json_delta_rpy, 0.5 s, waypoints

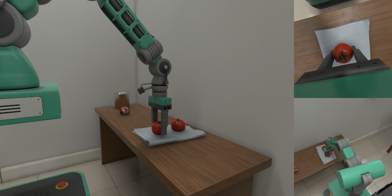R 551 -20 34, 0 0 -100, 0 100 0, 63. Camera 179 -619 288, 46 87 -17, 89 -47 -1

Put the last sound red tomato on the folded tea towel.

{"arm": {"position": {"x": -0.5, "y": -0.2, "z": -5.8}, "rotation": {"roll": -0.4, "pitch": -0.2, "yaw": -0.1}, "grip": 0.71}}
